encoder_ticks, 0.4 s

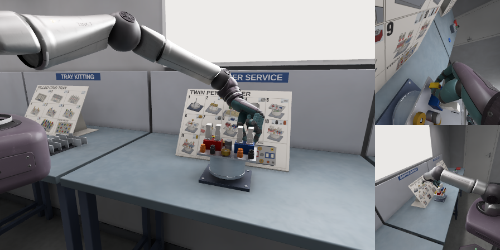R joints -9 75 -47 51 -1 66 54, 639 -236 121, -45 -15 -88, 31 -95 1, 2, tips 15 35 124, 16 59 125, 6 45 63, -10 42 56, -22 42 51. Torso joints 786. Base. Camera 38 -441 311, 78 59 -23, 60 -80 1
1944,2897,1517,2633,2038,2795,2663,2,15,35,124,16,59,125,6,45,63,-10,42,56,-22,42,51,786,0,0,2048

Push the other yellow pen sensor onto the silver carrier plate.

1943,2890,1516,2637,2037,2797,2659,0,17,58,115,20,35,114,6,45,63,-10,43,56,-21,41,52,786,0,0,2048
